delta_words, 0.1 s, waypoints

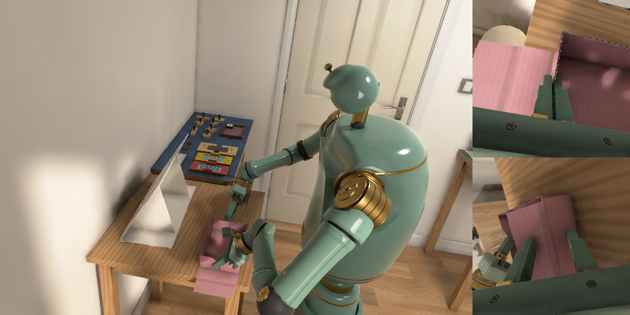R 45 849 1123, -36 66 -66, 11 73 67, 43. L 12 883 910, -64 77 9, 15 1 99, 1. Base. Camera 910, 4 46 89, 100 -9 0

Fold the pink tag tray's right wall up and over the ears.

R left 2 down 2 near 10 tipaway 10 tipright 1 open 1 L down 3 tipaway 0 close 1 B499500500
